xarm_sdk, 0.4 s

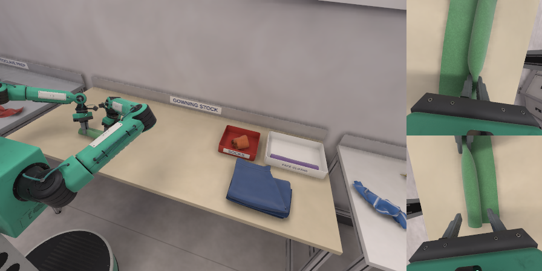R 604 -52 69, -18 25 -95, 98 -2 -19, 61. L 603 124 29, -38 -23 -89, -92 3 39, 10. Base. Camera -243 -822 901, 76 17 -62, 27 -96 7
right.set_servo_cartesian([604.2, -52.4, 68.5, -168.9, -14.1, 86.1])
right.set_gripper_position(473)
left.set_servo_cartesian([602.7, 123.6, 29.4, 156.7, -13.1, -86.5])
left.set_gripper_position(81)
base.move(0.0, 0.0, 0.0)

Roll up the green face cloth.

right.set_servo_cartesian([604.5, -52.1, 71.7, -182.1, -14.2, 89.4])
left.set_servo_cartesian([605.2, 123.7, 31.2, 146.4, -11.7, -84.3])
left.set_gripper_position(55)
